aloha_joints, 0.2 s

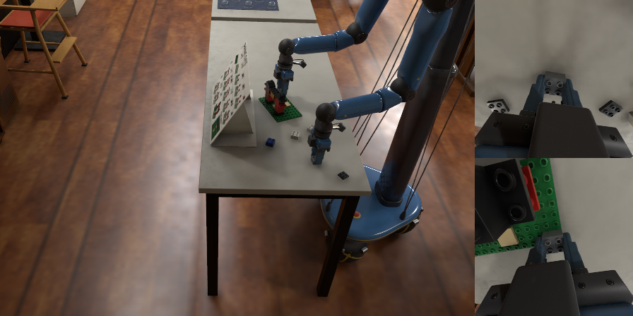R joints -11 12 77 0 -89 -12, 497 -136 33, 0 0 -100, 38 -92 0, 30. L joints 18 -3 92 0 -89 -7, 399 320 19, 0 0 -100, 20 -98 0, 30. Torso joints 787. Base. Camera 777 1619 1203, -4 -74 -67, -100 2 4
[0.315, -0.050, 1.598, -0.001, -1.549, -0.113, 0.32, -0.186, 0.202, 1.339, 0.003, -1.545, -0.205, 0.32, 0.787, 0.000, 0.000, 0.000]

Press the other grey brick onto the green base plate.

[0.315, -0.050, 1.598, -0.001, -1.548, -0.113, 0.00, -0.187, 0.204, 1.330, 0.003, -1.539, -0.205, 0.01, 0.787, 0.000, 0.000, 0.000]
